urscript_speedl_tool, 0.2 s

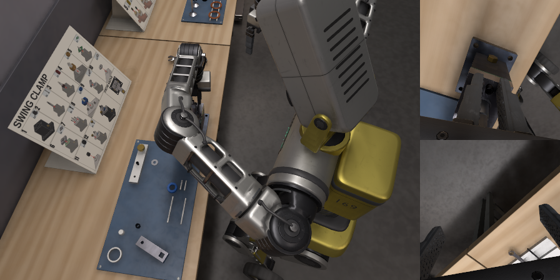R 150 664 765, 0 100 0, -65 0 -76, 110. L -71 787 613, 0 100 0, 100 0 0, 18. Base. Camera 898, -2 87 50, 100 2 0

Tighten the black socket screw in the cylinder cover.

speedl(in_tool([0.000, 0.000, 0.000, 0.00, 0.00, 0.00]), a=5) # right
rq_move(0) # right
speedl(in_tool([-0.005, -0.014, -0.001, 0.00, -0.01, -2.22]), a=5) # left
rq_move(214) # left
set_base([0.000, 0.000, 0.00])
